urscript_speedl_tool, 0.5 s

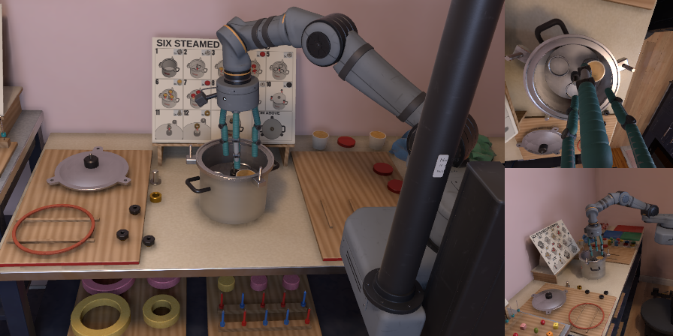R 13 689 1136, 7 100 -5, 81 -9 -58, 69. Base. Camera 864, 4 54 84, 100 -7 0

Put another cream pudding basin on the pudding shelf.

speedl(in_tool([0.003, 0.006, -0.039, 0.00, 0.00, 0.00]), a=5)
rq_move(118)
set_base([0.000, 0.000, 0.000])
